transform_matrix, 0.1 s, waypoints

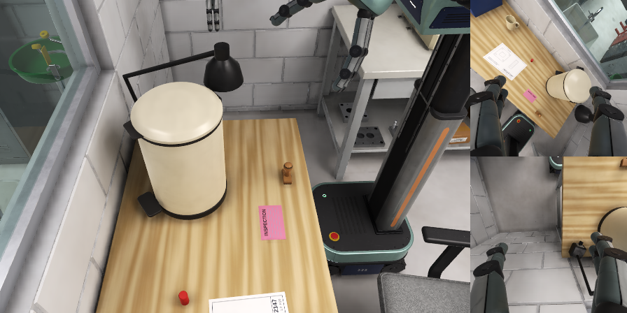R 657 -237 402, 0 0 -100, 0 100 0, 126, tips 0 -75 146, 12 74 147, -12 74 147. L 479 468 685, 58 8 -81, 61 -70 37, 126, tips 0 75 145, 12 -74 147, -12 -74 147. Camera 605 971 985, 0 -68 -73, -100 3 -2
right matrix: -1.000 0.000 -0.001 0.657 0.000 1.000 -0.002 -0.237 0.001 -0.002 -1.000 0.402; gripper: 0.126; thumb: 0.000 -0.075 0.146; index: 0.012 0.074 0.147; middle: -0.012 0.074 0.147
left matrix: 0.544 0.607 0.579 0.479 0.706 -0.704 0.076 0.468 0.454 0.367 -0.812 0.685; gripper: 0.126; thumb: 0.000 0.075 0.145; index: 0.012 -0.074 0.147; middle: -0.012 -0.074 0.147

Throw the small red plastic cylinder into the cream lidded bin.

right matrix: -1.000 0.000 -0.001 0.657 0.000 1.000 -0.001 -0.236 0.001 -0.001 -1.000 0.402
left matrix: 0.476 0.641 0.602 0.501 0.839 -0.536 -0.094 0.458 0.262 0.550 -0.793 0.670
